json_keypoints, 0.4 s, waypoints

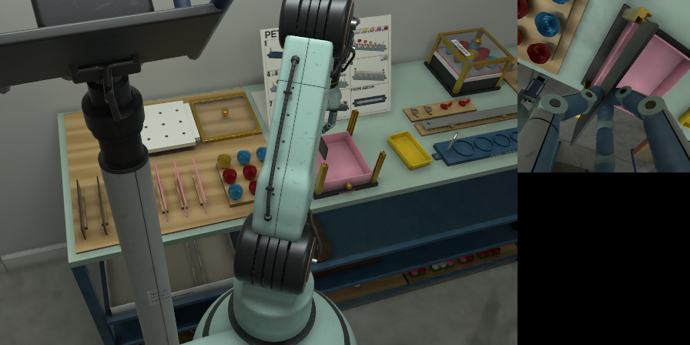R 376 -278 180, -1 0 -100, -3 -100 0, 0, tips 0 -8 147, 5 5 146, -5 5 146. Base. Camera -405 216 1030, 60 -27 -75, -33 -94 7
{"arm": {"points": [376.9, -277.9, 300.4, 376.6, -268.2, 180.4, 375.9, -288.2, 180.4], "thumb": [0.0, -7.8, 146.7], "index": [5.0, 5.1, 146.0], "middle": [-5.2, 5.1, 145.8]}, "base": [0.0, 0.0, 0.000]}

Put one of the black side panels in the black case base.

{"arm": {"points": [379.6, -280.2, 290.7, 379.6, -256.4, 171.3, 378.5, -298.0, 170.3], "thumb": [0.0, 14.3, 132.7], "index": [-17.8, -10.2, 126.1], "middle": [18.2, -10.7, 126.0]}, "base": [0.0, 0.1, 0.000]}
